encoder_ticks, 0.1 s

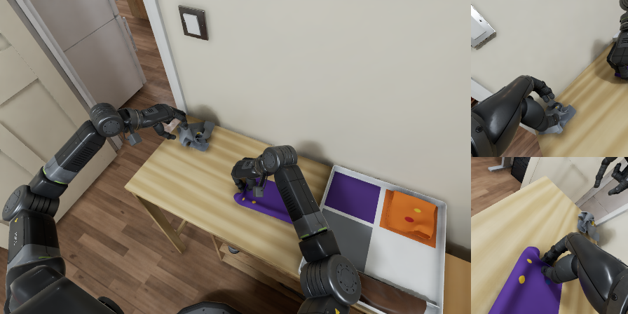R joints 77 4 -60 60 83 -78 -44, 549 82 858, 0 -3 -100, -4 100 -3, 3, tips 16 33 125, 24 51 126, 7 53 126, -10 40 60, -21 40 54. L joints 57 64 -30 100 78 -58 4, 572 333 992, 29 -20 -94, -88 33 -34, 33, tips 15 -23 124, 24 -71 125, 6 -71 125, -10 -40 66, -21 -39 59. Torso joints 222. Base. Camera 182 -123 1613, 50 31 -81, 47 -88 -5
2924,2088,1363,2731,2994,1166,1543,3,16,33,125,24,51,126,7,53,126,-10,40,60,-21,40,54,2693,2778,1710,3187,2936,1386,2093,33,15,-23,124,24,-71,125,6,-71,125,-10,-40,66,-21,-39,59,222,0,0,2048

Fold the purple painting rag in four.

2936,2099,1371,2751,2998,1153,1556,0,17,48,121,22,44,123,6,46,122,-10,41,57,-21,41,52,2693,2779,1710,3188,2936,1386,2094,33,15,-23,124,24,-71,125,7,-71,125,-10,-40,66,-21,-39,59,223,0,0,2048
